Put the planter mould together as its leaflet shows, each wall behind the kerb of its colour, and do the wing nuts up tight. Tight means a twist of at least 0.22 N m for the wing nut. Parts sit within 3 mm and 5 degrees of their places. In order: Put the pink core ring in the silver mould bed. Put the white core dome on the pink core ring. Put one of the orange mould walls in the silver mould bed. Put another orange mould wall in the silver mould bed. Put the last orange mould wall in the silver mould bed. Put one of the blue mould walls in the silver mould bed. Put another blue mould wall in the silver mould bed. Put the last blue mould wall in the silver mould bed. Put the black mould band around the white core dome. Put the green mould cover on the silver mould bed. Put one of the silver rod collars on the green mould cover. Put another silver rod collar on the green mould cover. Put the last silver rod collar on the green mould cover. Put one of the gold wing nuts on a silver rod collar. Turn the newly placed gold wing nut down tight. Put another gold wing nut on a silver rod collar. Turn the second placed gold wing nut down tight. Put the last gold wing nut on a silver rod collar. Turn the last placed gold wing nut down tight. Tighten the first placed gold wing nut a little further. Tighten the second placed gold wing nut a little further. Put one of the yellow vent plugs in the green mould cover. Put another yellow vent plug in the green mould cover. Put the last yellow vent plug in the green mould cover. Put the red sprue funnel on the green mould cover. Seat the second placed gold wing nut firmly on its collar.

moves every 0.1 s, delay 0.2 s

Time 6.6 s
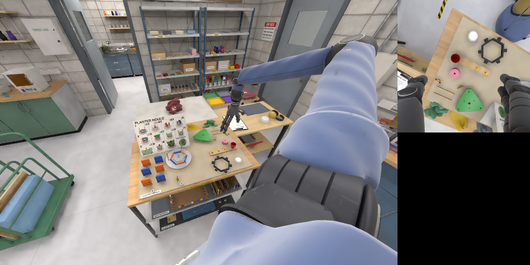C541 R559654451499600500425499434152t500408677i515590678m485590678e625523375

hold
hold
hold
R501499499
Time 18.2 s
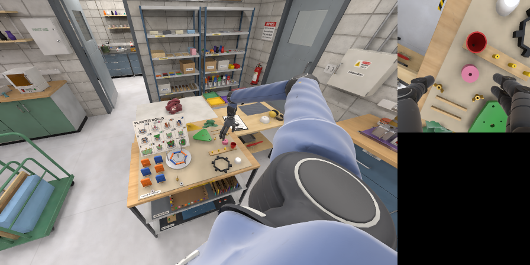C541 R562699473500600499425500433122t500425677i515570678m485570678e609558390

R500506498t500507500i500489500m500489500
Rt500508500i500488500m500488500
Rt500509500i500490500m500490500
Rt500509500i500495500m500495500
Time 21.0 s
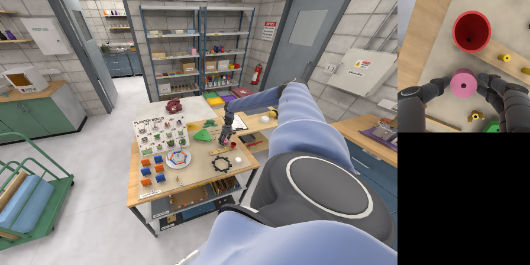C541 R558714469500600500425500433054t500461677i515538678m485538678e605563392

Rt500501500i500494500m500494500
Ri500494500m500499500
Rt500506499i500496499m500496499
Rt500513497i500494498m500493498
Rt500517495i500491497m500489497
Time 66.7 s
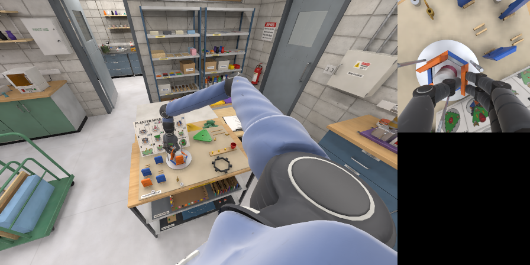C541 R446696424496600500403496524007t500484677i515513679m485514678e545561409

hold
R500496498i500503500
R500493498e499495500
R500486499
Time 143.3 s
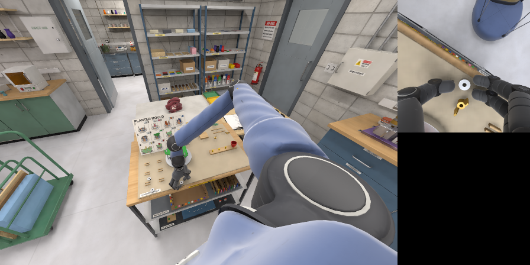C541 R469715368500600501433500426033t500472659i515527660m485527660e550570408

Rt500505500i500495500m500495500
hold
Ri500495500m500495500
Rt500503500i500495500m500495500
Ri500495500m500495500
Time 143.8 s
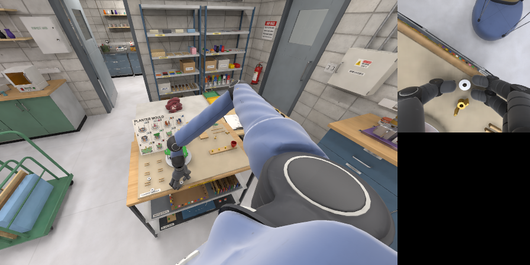C541 R469715368500600501433500426025t500476659i515523660m485523660e550570408

Rt500503500i500495500m500495500
Rt500504500i500495500m500495500
Rt500504500i500495500m500495500
Rt500504499i500495500m500495500
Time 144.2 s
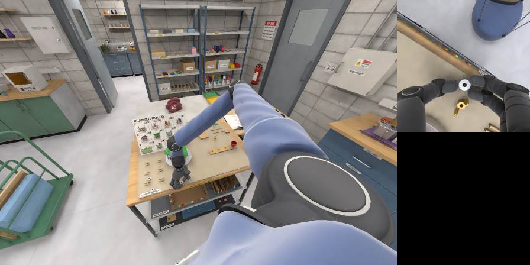C541 R469715368500600501433500426015t500479659i515517660m485517660e550570408

Rt500500499i500499499m500500499
Rt500502498i500498498m500499498
Rt500503497i500497497m500497497
Rt500504498i500496498m500497499
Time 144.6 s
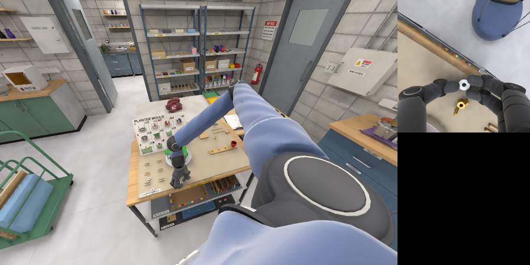C541 R469715368500600501433500426012t500480659i515515661m485515660e550570408

Ri500495498m500496499
hold
hold
R500491498
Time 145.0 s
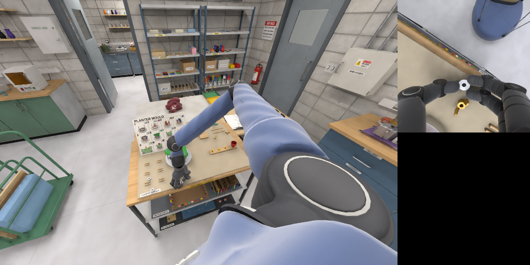C541 R469715368500600501433500426012t500481658i515515660m485515660e550570408

R500483498
R500483499
R500487498
hold
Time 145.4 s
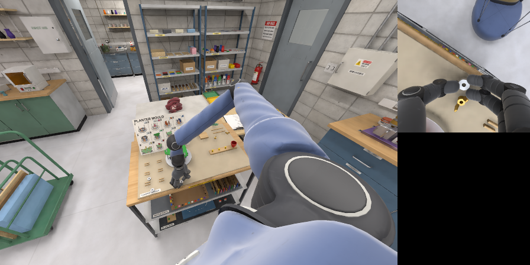C541 R469710368499600501433500426012t500480658i515515660m485515660e552567408

R499497499
hold
hold
R500485499
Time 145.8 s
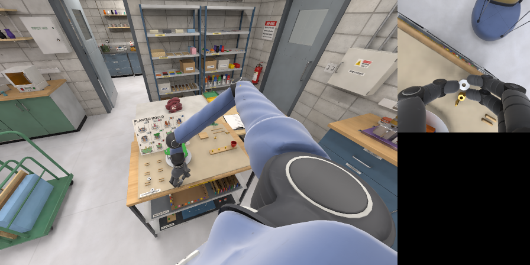C541 R469708368500600500433500426012t500480658i515515660m485515660e552566408

R500471499e507483500
R500460500e510477500
R499456503e512474500
R498461514500498499500
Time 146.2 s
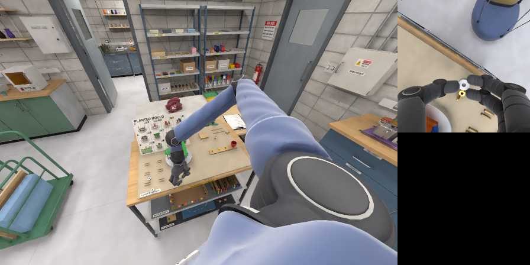C541 R469698368499600501433500426012t500480658i515515660m485515660e554560408

R496470528500496499500
R494480542500494500500
R493485553501492501500e514490497
R493487557502491501500e509489498
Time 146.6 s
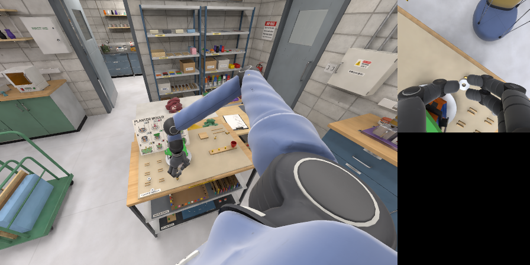C541 R467686378499600501436500423012t500480658i515515660m485515660e560552408

R492487558502490500500e504492499
R491487559502489501500e502490499
R493489557502489501500
R492485558502489501500
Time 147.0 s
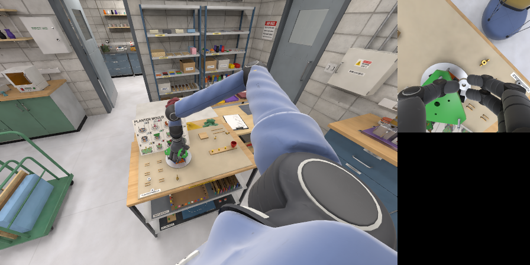C541 R464681403498600502448500414012t500480658i515515660m485515660e562547407

R493487557502490501500
R493488553503492501500e490495501
R494490547503494500500e486495502
R495495535502497500500e488499502
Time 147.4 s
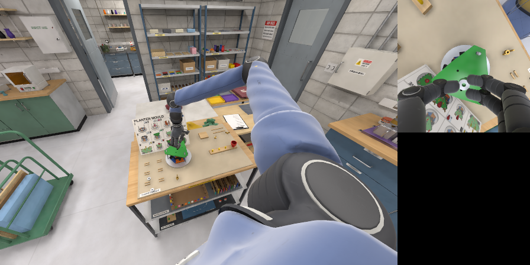C541 R460674431496600503464501407012t500480658i515515660m485515660e560543407

R497503523501499500500
R499509512
R499509504
hold
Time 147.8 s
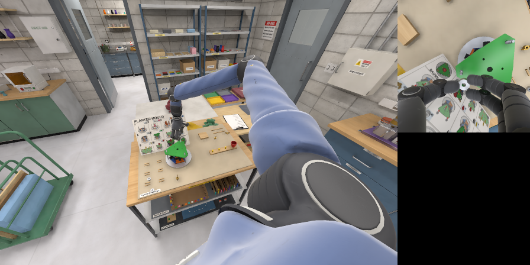C541 R459676444496600503467502406012t500480658i515515660m485515660e556544408

R500500498
hold
hold
R500499498
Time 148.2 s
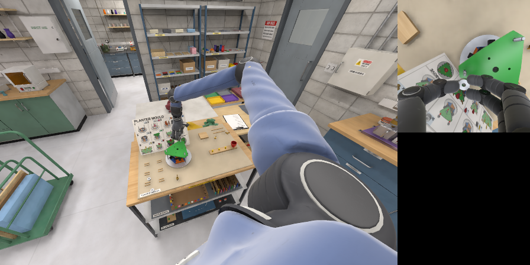C541 R459678444496600504467502406012t500480658i515515660m485515660e555545408

hold
hold
hold
R503499497
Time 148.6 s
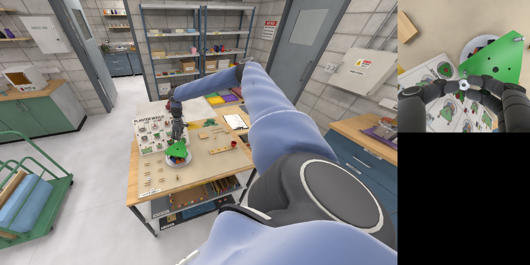C541 R459678444496600504467502406012t500480658i515515660m485515660e555545408

R506501496499500499500t500504499i500495497m500496498
R506503496
R504504496
R503505497
R501504498
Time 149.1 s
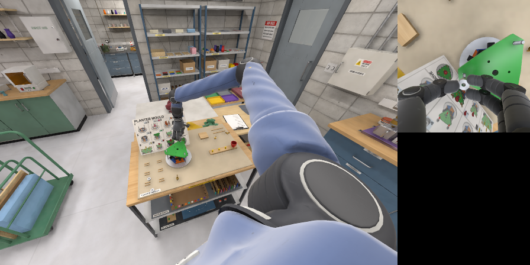C541 R461679443497600503467502406012t500480659i515515660m485514660e557546408

R500503499
R499502499
R500503498
R500503498
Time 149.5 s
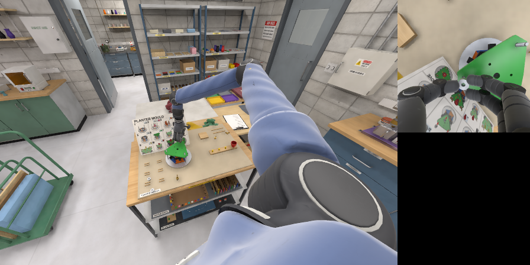C541 R461682443497600503467502406012t500480660i515514660m485514660e556547408

R500502498
hold
hold
R500504499
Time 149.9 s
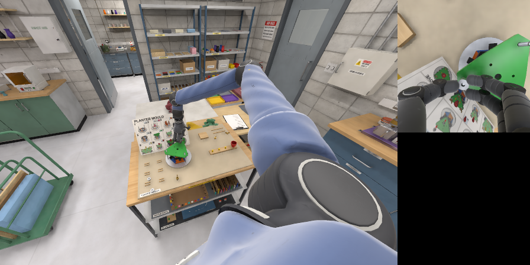C541 R461683443497600503467502406012t500480660i515514659m485514659e556548408

R500509499
R500510499
R500508499
R500505499
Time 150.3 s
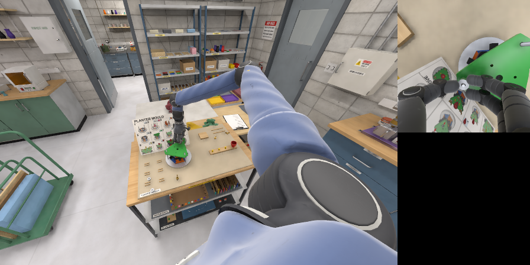C541 R461687443497600503467502406012t500480660i515514659m485514659e555550408

hold
hold
R500499498t500503498i500497499m500498499
R500498498t500501500i500499500m500499500
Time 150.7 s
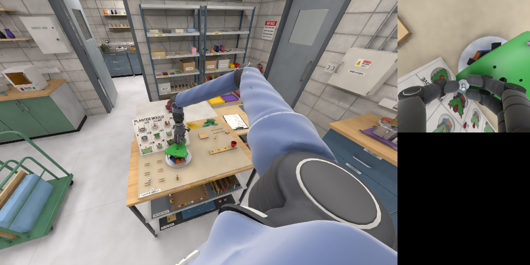C541 R461688443497600503467502406012t500480659i515515660m485514660e555551408

Rt500499500i500501500m500501500
Rt500497500i500502500m500502500
R500498498t500496500i500504500m500504500
R500495498t500495500i500505500m500505500
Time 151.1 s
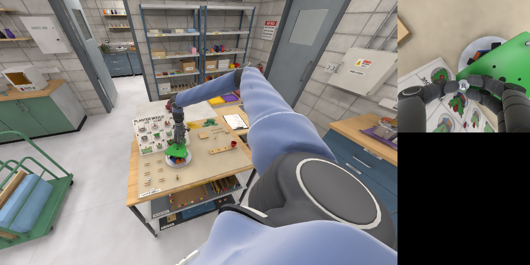C541 R461688443497600503467502406014t500479659i515516660m485515660e555550408

R499486497t500497500i500506500m500506500e499492500
R498478493t500499500m500505500
R493477484
R489483473
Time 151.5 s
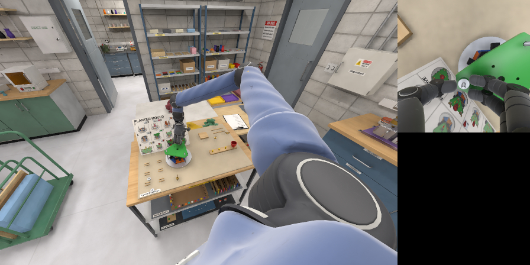C541 R461684442496600503467502406024t500475659i515522660m485521660e556547408

R483494461499500499500
R478504452e481503502
R475509446
R474508443
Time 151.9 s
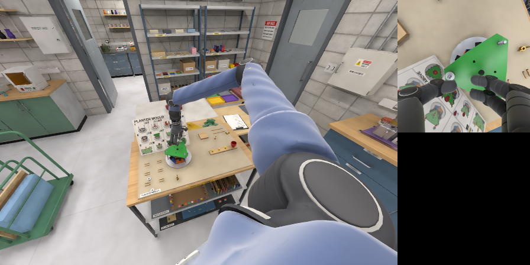C541 R455680429497600503466502406025t500475659i515523660m485523660e552546408

R475508442499500499500
R475509442e466510501
R475510442e464509500
R475510442499499500500e463510499
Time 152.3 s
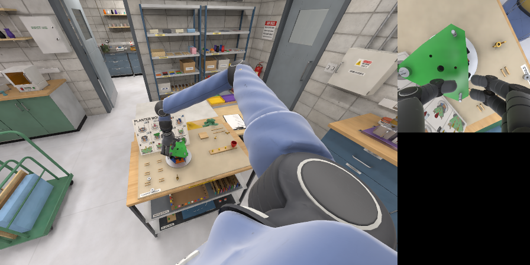C541 R444684405498600503466502406025t500475659i515523660m485523660e540549409

R475509443e463513498
R475509443499500500500e461514497
R475510443e459515495
R475509445499500500500e458515493
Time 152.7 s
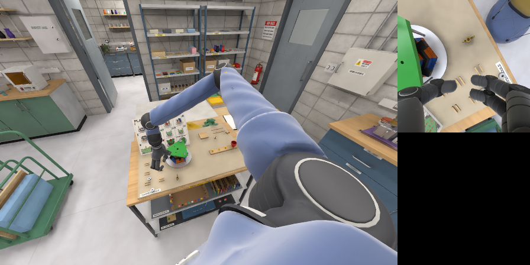C541 R434689380499600502467502406025t500475659i515523660m485523660e523553408

R480514453e464516493
R484519463499500500500
R491524476
R496524488
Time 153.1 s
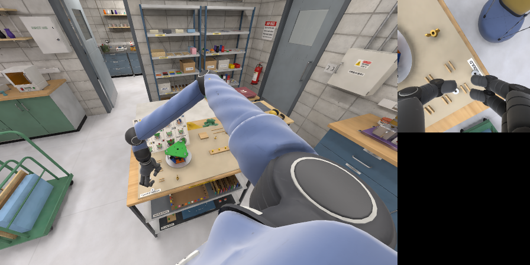C541 R424696359499600501467501406025t500475659i515523660m485523660e505560405

R499520495
R500513498
R500506499
hold
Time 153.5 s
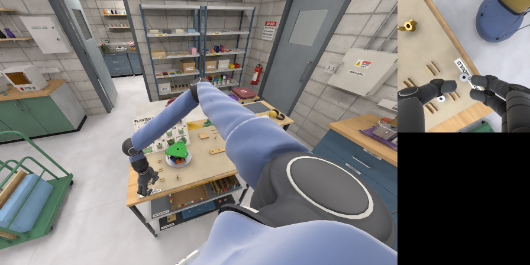C541 R422705354500600501467500406025t500475659i515523660m485523660e502567404

hold
hold
hold
R500506498t500496500i500504500m500504500
R499512498
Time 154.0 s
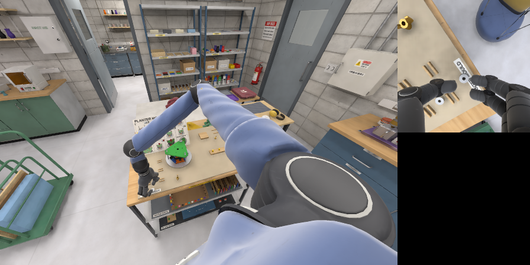C541 R422707355499600501467500406025t500475659i515523660m485523660e503568404

R499513498e496508498
R500510498
R500509498i500501500
R500508499
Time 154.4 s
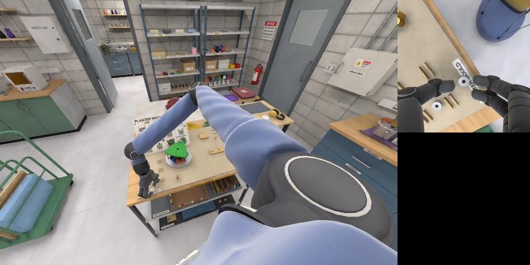C541 R422712354499600500467500406032t500471659i515526660m485527660e501571403

R500505499
hold
hold
hold
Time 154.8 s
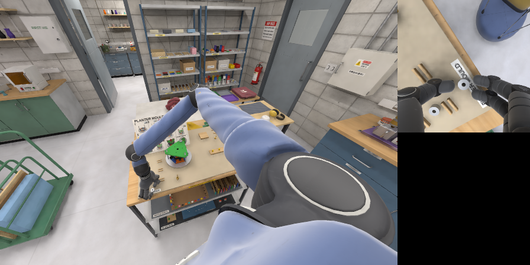C541 R422715354499600501467500406033t500471659i515527660m485527660e501573403

Rt500506500i500495500m500495500
hold
Ri500495500m500495500
Rt500503500i500495500m500495500
Ri500495500m500495500
Rt500503500i500495500m500495500
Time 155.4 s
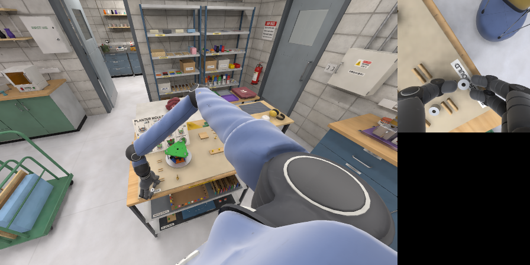C541 R422715354499600501467500406022t500477659i515522660m485522660e501573403

Rt500504500i500495500m500495500
Rt500504499i500495500m500495500
Rt500504499i500495500m500495500
Rt500500499i500499499m500500499
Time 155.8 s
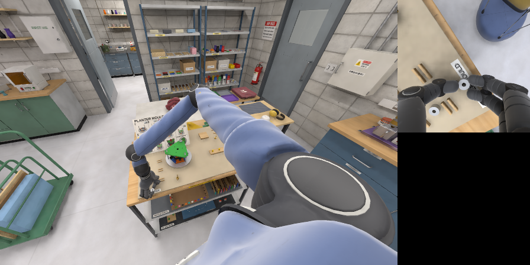C541 R422715354499600501467500406013t500480659i515516661m485515660e501573403

Rt500502498i500498498m500498498
Rt500503497i500496497m500497497
Rt500504498
Rt500505498i500495498m500496499
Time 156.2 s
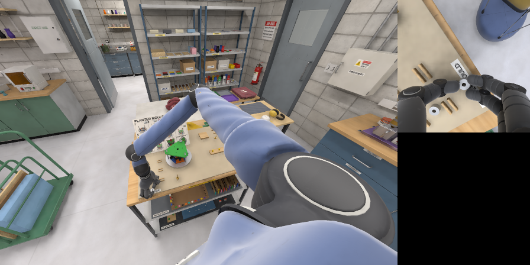C541 R422715354499600501467500406012t500481658i515516660m485515660e501573403

hold
hold
R500491499m500496498
R500483499
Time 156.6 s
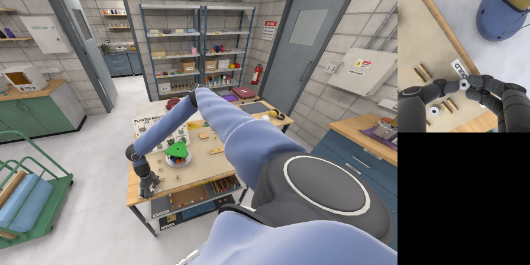C541 R422714354499600501467500406012t500481658i515515661m485514660e501573403

R500482498
R500487498
hold
R499497499
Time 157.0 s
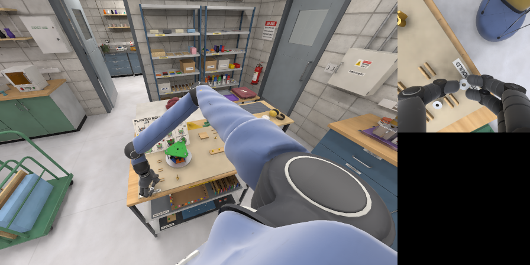C541 R422709354499600501467500406012t500481659i515515661m485514660e502569404

hold
hold
R502491505
R503482513
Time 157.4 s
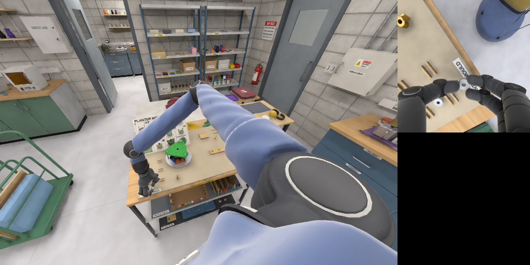C541 R422708354499600501467500406012t500481659i515515661m485514660e502569404

R506478525e518480506
R508478536501500500500
R509474546501500501500
R511472551501500501500
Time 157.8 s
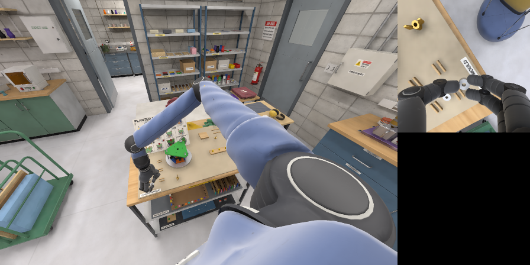C541 R424700365499600501467501406012t500481659i515515661m485514660e509561406

R512470553501500501500
R512470553501500501500e533480504
R511470553501500501500e531478503
R511470552502500501500
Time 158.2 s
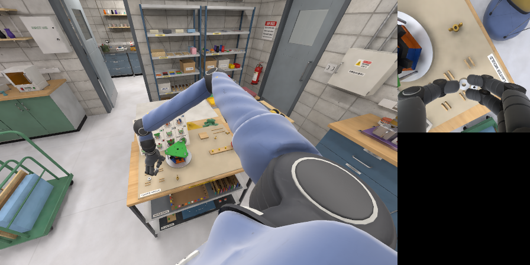C541 R428689386497600502467501406012t500481659i515515661m485514660e525552408

R510472548
R509477542
R507485533
R504494522501500500500
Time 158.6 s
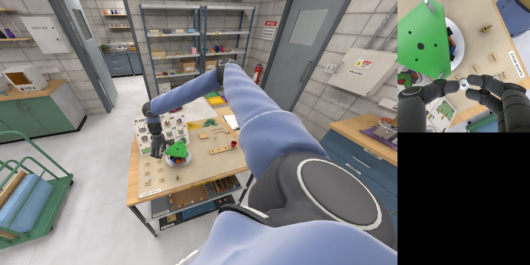C541 R433678408495600503467501406012t500481659i515515661m485514660e536545409

R502503511
R501508504e498503500
R501506500
hold
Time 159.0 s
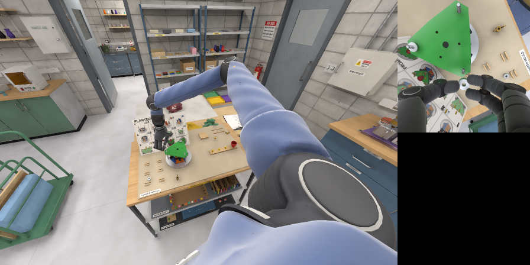C541 R435677417495600503467502406012t500481659i515515661m485514660e537545409

hold
hold
hold
Rt500504499i500495497
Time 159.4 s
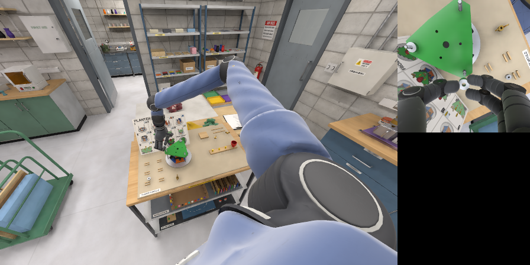C541 R435677417495600504467502406012t500481659i515515661m485514660e537544409

hold
hold
R503499497
R506501496
